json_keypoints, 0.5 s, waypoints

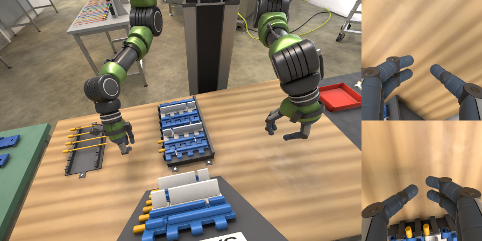R 518 -246 61, -8 -3 -100, -93 -35 9, 11, tips 0 -14 145, 12 14 146, -12 14 146. L 443 266 122, -4 -8 -100, 49 87 -9, 25, tips 0 22 145, 12 -20 146, -12 -21 147. Base. Camera 791 58 576, -61 -20 -77, -19 98 -10
{"right": {"points": [527.7, -242.2, 181.0, 532.2, -240.4, 60.1, 503.1, -251.2, 62.9], "thumb": [0.0, -14.0, 144.5], "index": [11.5, 14.2, 146.5], "middle": [-11.5, 14.4, 146.2]}, "left": {"points": [448.5, 274.7, 241.0, 454.4, 285.1, 119.5, 432.3, 246.0, 123.5], "thumb": [0.0, 21.6, 145.5], "index": [11.5, -20.4, 146.1], "middle": [-11.5, -20.8, 146.8]}, "base": [0.0, 0.0, 0.000]}

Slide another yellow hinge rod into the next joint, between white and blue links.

{"right": {"points": [554.0, -459.0, 164.7, 559.2, -457.4, 43.7, 528.4, -468.9, 46.7], "thumb": [0.0, -15.9, 145.5], "index": [11.5, 15.1, 147.1], "middle": [-11.5, 14.3, 146.9]}, "left": {"points": [448.7, 274.0, 241.1, 454.6, 284.7, 119.6, 432.4, 245.4, 123.5], "thumb": [0.0, 21.8, 145.1], "index": [11.5, -20.5, 146.1], "middle": [-11.5, -20.6, 146.7]}, "base": [0.1, 0.0, 0.000]}
